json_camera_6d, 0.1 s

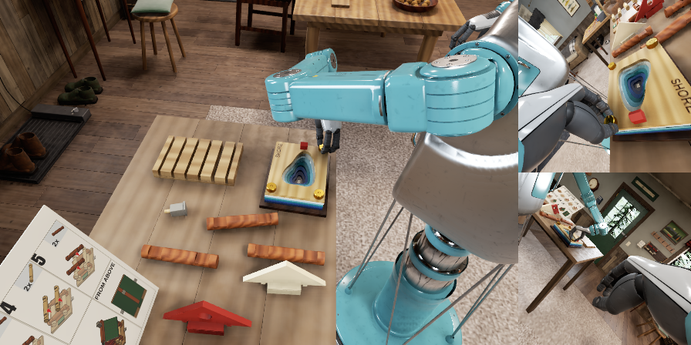R 625 -376 1125, -34 68 64, -93 -16 -32, 12, tips 16 33 125, 21 60 126, 4 60 125. L 182 -76 1017, 0 70 72, -33 -68 66, 13, tips 20 -32 124, 24 -62 125, 5 -59 125. Base. Camera 748, 1 -69 -72
{"right": {"position": [0.625, -0.376, 1.125], "rotation": [0.116, 0.712, -0.693, -0.932, -0.163, -0.323], "gripper": 0.012, "thumb": [0.016, 0.033, 0.125], "index": [0.021, 0.060, 0.126], "middle": [0.004, 0.060, 0.125]}, "left": {"position": [0.182, -0.076, 1.017], "rotation": [-0.945, 0.234, -0.228, -0.327, -0.679, 0.658], "gripper": 0.013, "thumb": [0.020, -0.032, 0.124], "index": [0.024, -0.062, 0.125], "middle": [0.005, -0.059, 0.125]}, "base": [0.000, 0.000, 0.000]}

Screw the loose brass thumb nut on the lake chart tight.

{"right": {"position": [0.625, -0.375, 1.125], "rotation": [0.116, 0.712, -0.693, -0.932, -0.163, -0.323], "gripper": 0.011, "thumb": [0.016, 0.034, 0.124], "index": [0.021, 0.061, 0.126], "middle": [0.004, 0.060, 0.126]}, "left": {"position": [0.180, -0.076, 1.016], "rotation": [-0.907, 0.298, -0.296, -0.420, -0.660, 0.623], "gripper": 0.000, "thumb": [0.016, -0.051, 0.116], "index": [0.022, -0.051, 0.121], "middle": [0.005, -0.051, 0.121]}, "base": [0.000, 0.000, 0.000]}
